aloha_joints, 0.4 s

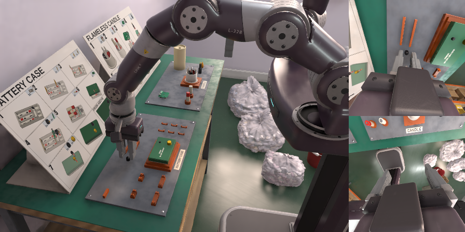R joints 29 -6 30 126 0 30 -29, 276 -308 999, 0 0 -100, 0 -100 0, 94. L joints -4 55 17 71 0 36 -90, 543 154 835, 0 0 -100, -100 7 0, 22. Torso joints 727. Camera 295 755 1418, 14 -80 -58, -98 -18 0
[-0.070, 0.963, 0.300, 1.238, 0.000, 0.636, -1.567, 0.23, 0.508, -0.102, 0.516, 2.201, 0.001, 0.527, -0.509, 1.00, 0.727]

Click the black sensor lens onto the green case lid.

[-0.071, 0.995, 0.306, 1.220, 0.000, 0.615, -1.566, 0.23, 0.508, -0.102, 0.516, 2.202, 0.001, 0.527, -0.509, 1.00, 0.727]
